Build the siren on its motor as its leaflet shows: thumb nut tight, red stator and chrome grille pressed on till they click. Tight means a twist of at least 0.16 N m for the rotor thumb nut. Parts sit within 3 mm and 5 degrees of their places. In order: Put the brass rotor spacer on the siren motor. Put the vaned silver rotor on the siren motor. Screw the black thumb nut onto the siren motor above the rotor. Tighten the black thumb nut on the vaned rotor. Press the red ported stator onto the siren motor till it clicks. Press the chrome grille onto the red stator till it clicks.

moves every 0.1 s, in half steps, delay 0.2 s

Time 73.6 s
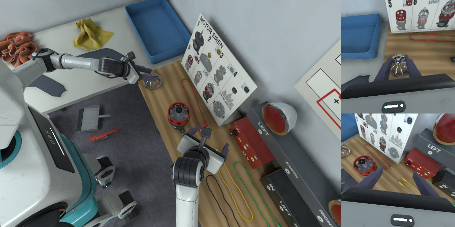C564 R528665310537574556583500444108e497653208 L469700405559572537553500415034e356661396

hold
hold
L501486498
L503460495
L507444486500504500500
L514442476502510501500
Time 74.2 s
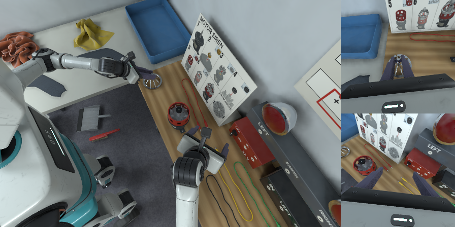C564 R528665310537574556583500444108e497653208 L469698404559572536553500415023e357660396

L521440466500514500500
L527432455500518500500
L531426446500522500500e542470510
L534424441500522500500
L537428436500524500500
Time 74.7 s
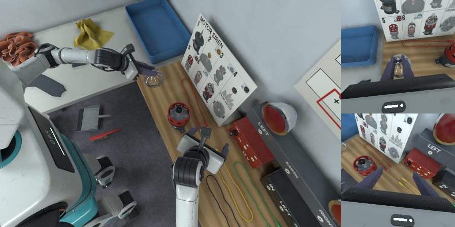C564 R528665310537574556583500444108e497653208 L474681395563572529542500409023e365654399

L542436429500524500500
L546446422498524499500
L548458417498524499500
L550472413500524500500
L549486411501522498500
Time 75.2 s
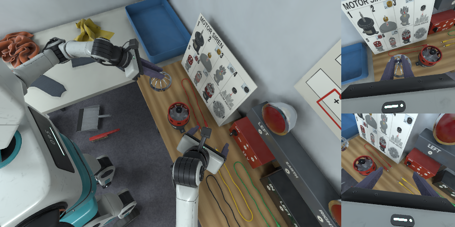C564 R528665310537574556583500444108e497653208 L485663376568572514520500402023e382649397

L550494409499522497500
L549500411498522499500
L544500421500520500500
L535502439501514498500
L521500462499508497500
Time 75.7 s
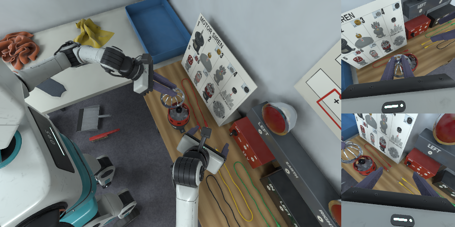C564 R528665310537574556583500444108e497653208 L498661351569572499499500400023e399647389

L508500484500504500500
L501498498500502500500
hold
hold
L500514500
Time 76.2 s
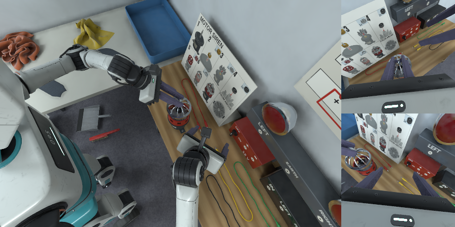C564 R528665310537574556583500444108e497653208 L502661344569572496494500400023e402647387

L500528500
L500534500498500499500
L500532500
L500530500
L500526500
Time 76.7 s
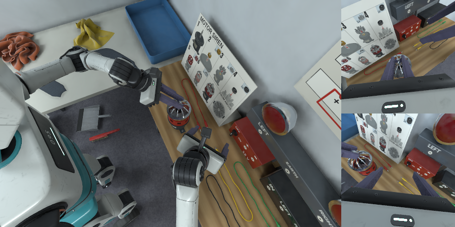C564 R528665310537574556583500444108e497653208 L502667344570571495494499400023e399651387

L500520500
L498516499
L497514501
L498514499
hold
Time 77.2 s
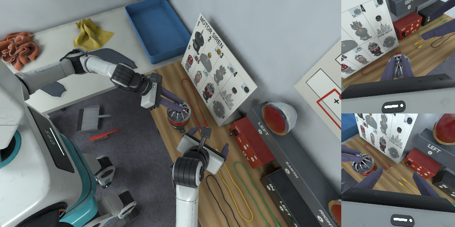C564 R528665310537574556583500444108e497653208 L502671344571571495494500400023e398653387

L498514499500500504500
hold
hold
L498506499
L498500499
L498498499
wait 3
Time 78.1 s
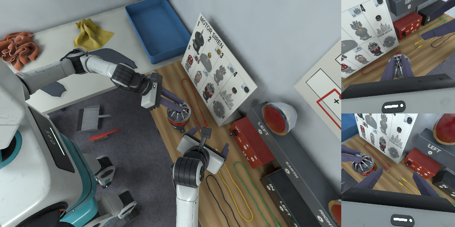C564 R528665310537574556583500444108e497653208 L502671344570572495494500400023e399653387

L498500499
hold
hold
L498500499500500500519
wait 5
L494492504
L479478503
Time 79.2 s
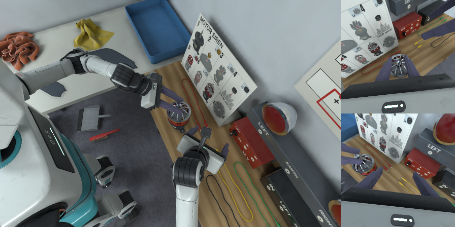C564 R528665310537574556583500444108e497653208 L502671344570572495494500400042e399653387

L463462502
L452450503
L445442504
L445442504
L452450503
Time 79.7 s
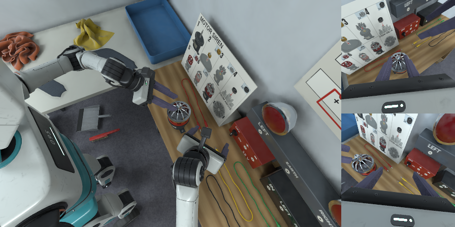C564 R528665310537574556583500444108e497653208 L493662345570571496494500400042e395648391

L463462502
L479478501
L493490501
hold
hold
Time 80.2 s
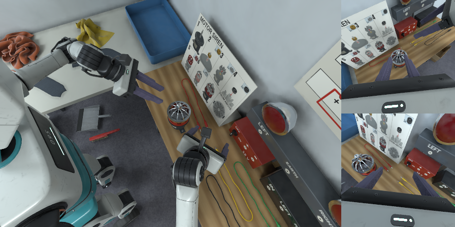C564 R528665310537574556583500444108e497653208 L483651345570571496494500400042e392644394

hold
hold
hold
hold
hold
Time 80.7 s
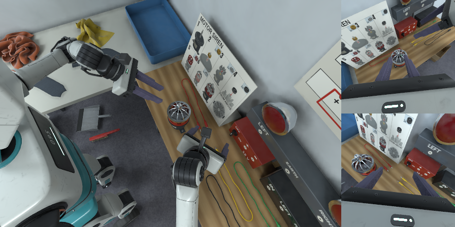C564 R528665310537574556583500444108e497653208 L483651345570572495494500400042e393644394

hold
hold
hold
hold
hold
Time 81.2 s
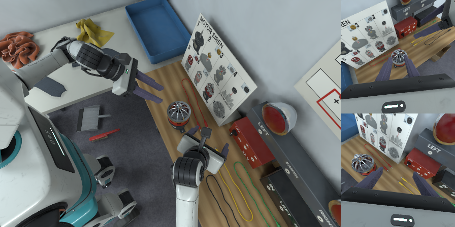C564 R528665310537574556583500444108e497653208 L483651345570572495494500400042e393644394

done
